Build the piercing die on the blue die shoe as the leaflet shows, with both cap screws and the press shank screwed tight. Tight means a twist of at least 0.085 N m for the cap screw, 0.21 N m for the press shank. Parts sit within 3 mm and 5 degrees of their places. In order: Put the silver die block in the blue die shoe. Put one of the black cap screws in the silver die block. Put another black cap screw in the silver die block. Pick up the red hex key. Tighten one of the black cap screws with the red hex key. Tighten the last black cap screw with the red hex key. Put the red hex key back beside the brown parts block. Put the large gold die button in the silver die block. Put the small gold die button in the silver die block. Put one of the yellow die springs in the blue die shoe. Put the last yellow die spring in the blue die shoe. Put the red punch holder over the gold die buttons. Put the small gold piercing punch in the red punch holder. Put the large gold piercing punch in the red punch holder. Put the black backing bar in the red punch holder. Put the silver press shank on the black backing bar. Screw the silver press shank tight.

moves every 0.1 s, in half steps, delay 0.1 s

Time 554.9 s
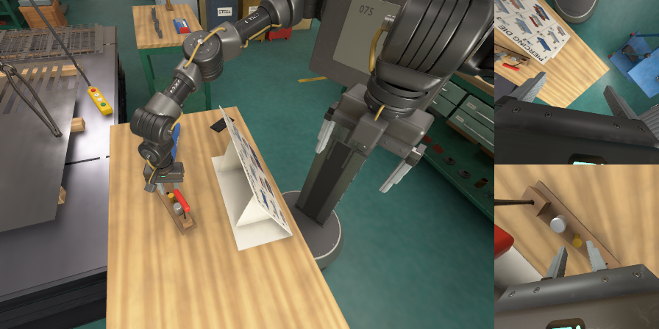C549 R446681371500600500400500492038e475583417 L549581321500600500574500433110e609508308

hold
hold
hold
hold
hold
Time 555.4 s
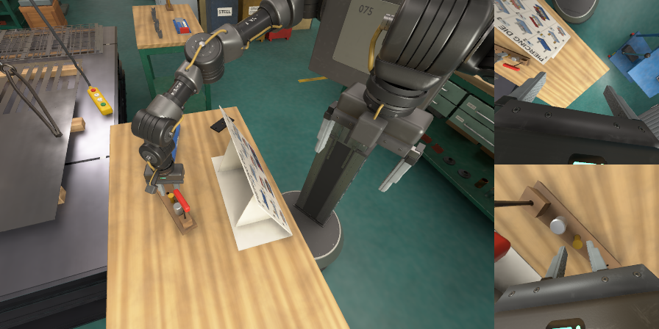C549 R446682371500600500400500492038e476584416 L549581321500600500574500433110e609508308

hold
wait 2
R500502500500500500496
R498506500
R498510500
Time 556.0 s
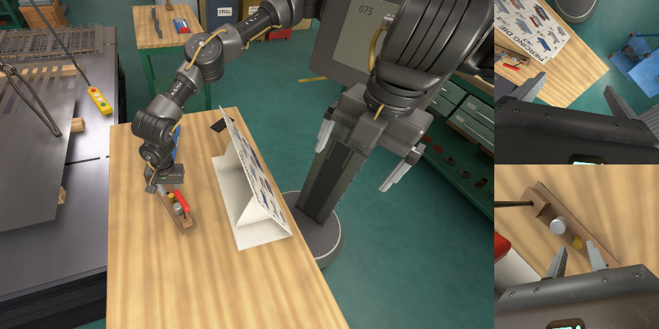C549 R446682371499600500400499492038e476584416 L549581321500600500574500433110e609508308

R498512500
R498514502
R498514502
R500514502
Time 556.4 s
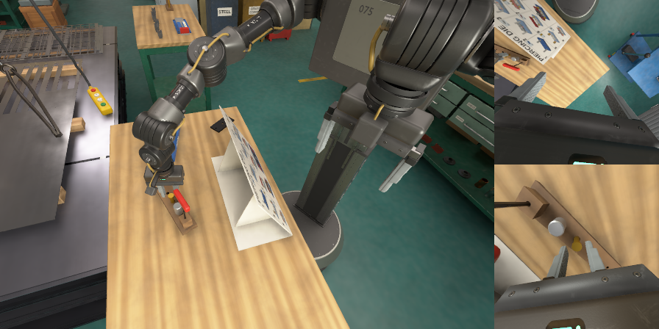C549 R445684371500600500400499492034e478586414 L549581321500600500574500433110e609508308

R500514500
R498514500
R498510500
hold
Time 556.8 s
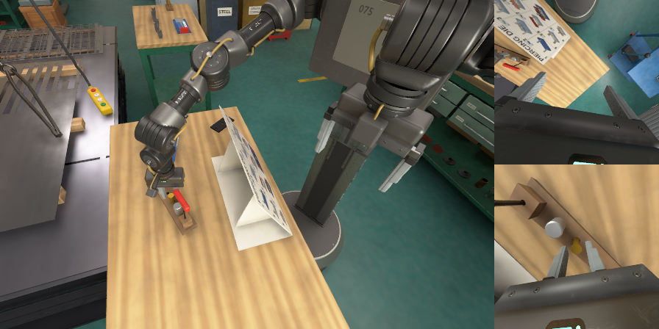C549 R445687371500600500400500492034e481588412 L549581321500600500574500433110e609508308

hold
hold
R500500500500500500494
hold
hold
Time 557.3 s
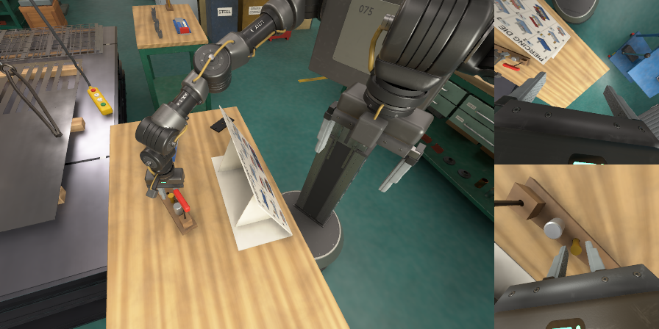C549 R445687371500600500400500492034e482589411 L549581321500600500574500433110e609508308

R500500500500500500504
R500500500500500500504
hold
R502498500500500500494
